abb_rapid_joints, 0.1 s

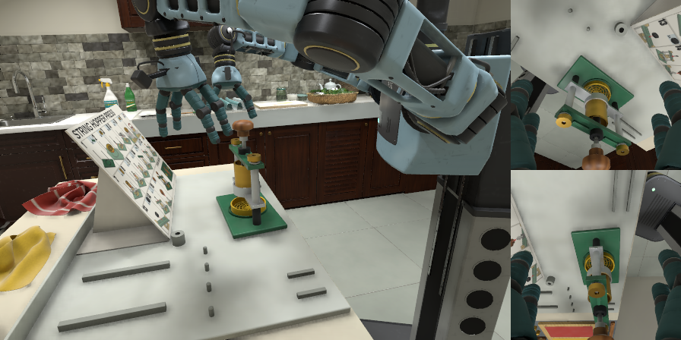R joints 114 22 -100 67 -56 92 23, 528 -70 241, -10 24 -97, -92 -38 0, 112, tips 18 -66 131, 19 66 131, -19 66 131, -19 -66 131. L joints 125 42 -110 75 -57 99 9, 514 235 265, -7 -15 -99, 92 -39 -1, 112, tips 18 67 131, 19 -66 131, -19 -66 131, -19 66 131. Torso joints 662. Base. Camera 295 754 377, 19 -92 -34, -98 -18 -4
T_ROB_R: MoveAbsJ [113.8,22.5,-99.6,67.5,-55.9,92.2,23.3], vmax, fine, tool0;
T_ROB_R: g_MoveTo 111.7;
T_ROB_R: Set_thumb [18.1,-66.3,131.1];
T_ROB_R: Set_index [18.6,65.9,131.0];
T_ROB_R: Set_middle [-18.6,66.0,130.9];
T_ROB_R: Set_ring [-18.6,-66.0,130.8];
T_ROB_L: MoveAbsJ [124.8,41.8,-110.4,75.3,-56.7,98.9,9.4], vmax, fine, tool0;
T_ROB_L: g_MoveTo 111.7;
T_ROB_L: Set_thumb [18.4,66.6,130.7];
T_ROB_L: Set_index [18.6,-66.4,131.0];
T_ROB_L: Set_middle [-18.6,-66.1,130.9];
T_ROB_L: Set_ring [-18.6,66.3,131.1];
Set_torso [662.2];
Set_base [0.0,0.0,0.0];

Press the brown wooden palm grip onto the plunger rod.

T_ROB_R: Set_thumb [18.1,-66.2,131.1];
T_ROB_R: Set_index [18.6,65.8,131.0];
T_ROB_R: Set_middle [-18.6,65.6,131.0];
T_ROB_R: Set_ring [-18.6,-65.6,130.9];
T_ROB_L: MoveAbsJ [124.7,42.1,-110.5,75.3,-56.9,98.7,10.0], vmax, fine, tool0;
T_ROB_L: Set_thumb [18.4,66.5,130.7];
T_ROB_L: Set_index [18.6,-66.2,131.1];
T_ROB_L: Set_ring [-18.6,66.2,131.2];
